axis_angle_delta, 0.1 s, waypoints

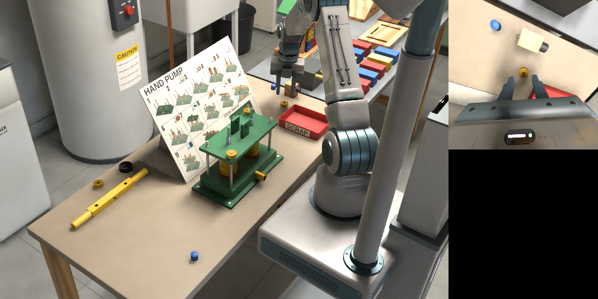R 478 -377 61, 0 -1 -100, -87 -49 0, 38. Base. Camera -292 920 965, 49 -62 -61, -78 -63 0

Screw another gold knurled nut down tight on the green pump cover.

position: -0.1 -0.1 -0.3; rotation: 0.00 0.00 1.00 2.0; gripper: 4.1
base: 0.0 0.0 0.1
